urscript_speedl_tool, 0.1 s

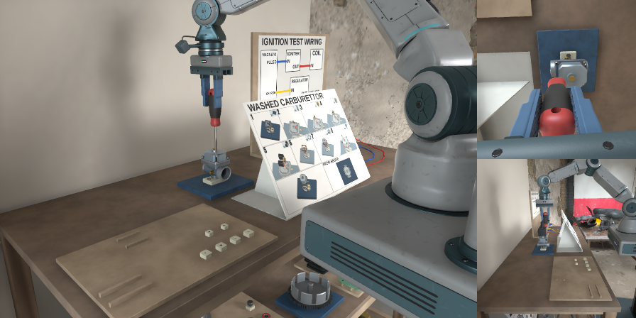R -70 152 998, 1 100 1, -75 0 67, 31. Base. Camera 407, 0 30 96, 100 0 0

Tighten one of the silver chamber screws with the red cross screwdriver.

speedl(in_tool([-0.002, 0.014, 0.000, 0.02, 0.02, 2.02]), a=5)
rq_move(205)
set_base([0.000, 0.000, 0.00])
